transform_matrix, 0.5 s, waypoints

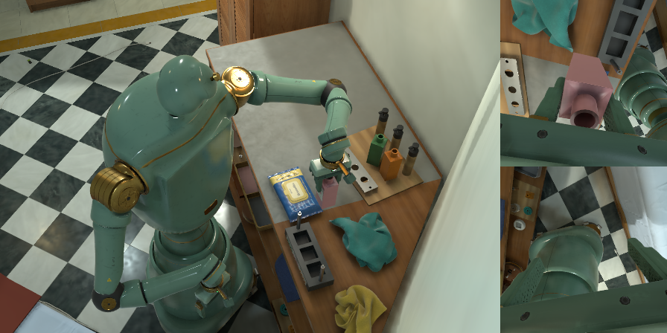R 301 -170 764, 0 0 -100, 0 -100 0, 110. L 418 238 1047, 0 1 -100, -53 -85 -1, 46. Base. Camera 873 -654 2423, -39 46 -79, 77 63 -2
right matrix: 1.000 0.000 -0.002 0.301 0.000 -1.000 -0.002 -0.170 -0.002 0.002 -1.000 0.764; gripper: 0.110
left matrix: 0.847 -0.532 -0.002 0.418 -0.532 -0.847 0.011 0.238 -0.008 -0.008 -1.000 1.047; gripper: 0.046
base: 0.000 0.000 0.000

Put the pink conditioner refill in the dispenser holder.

right matrix: 1.000 0.000 -0.001 0.300 0.000 -1.000 0.000 -0.170 -0.001 0.000 -1.000 0.764
left matrix: 0.834 -0.551 -0.001 0.446 -0.551 -0.834 -0.004 0.128 0.001 0.004 -1.000 1.034; gripper: 0.036
